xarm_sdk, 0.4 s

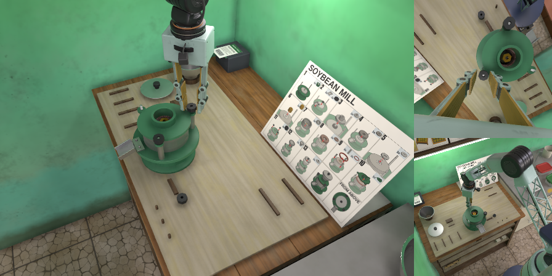R 762 251 194, 0 0 -100, -73 68 -1, 40. Base. Camera 463 -462 835, 31 62 -72, 90 -44 0
arm.set_servo_cartesian([762.3, 250.8, 193.9, -179.7, 0.1, -132.7])
arm.set_gripper_position(193)
base.move(0.0, 0.0, 0.0)

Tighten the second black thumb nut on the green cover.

arm.set_servo_cartesian([761.1, 250.4, 194.7, -179.6, 0.1, -94.2])
base.move(0.0, 0.1, 0.0)
